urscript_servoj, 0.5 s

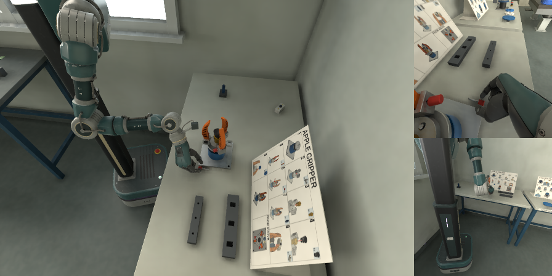R joints -19 12 16 110 -17 -74 120, 365 -424 827, 57 -6 -82, -37 -91 -19, 9, tips 15 29 124, 15 62 125, 6 43 73, -10 40 65, -21 39 59. Torso joints 815. Base. Camera 300 -909 1653, 12 60 -79, 98 -21 -1
servoj([-0.3393, 0.2179, 0.2867, 1.9194, -0.3048, -1.2843, 2.0881])
rq_move(232)
set_thumb([0.015, 0.029, 0.124])
set_index([0.015, 0.062, 0.125])
set_middle([0.006, 0.043, 0.073])
set_ring([-0.010, 0.040, 0.065])
set_little([-0.021, 0.039, 0.059])
set_torso([0.815])
set_base([0.000, 0.000, 0.0000])

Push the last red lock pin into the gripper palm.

servoj([-0.3357, 0.2127, 0.2851, 1.8894, -0.3129, -1.2572, 2.0961])
rq_move(222)
set_thumb([0.015, 0.027, 0.125])
set_index([0.015, 0.066, 0.125])
set_middle([0.006, 0.043, 0.074])
set_ring([-0.010, 0.040, 0.066])
set_little([-0.021, 0.039, 0.060])
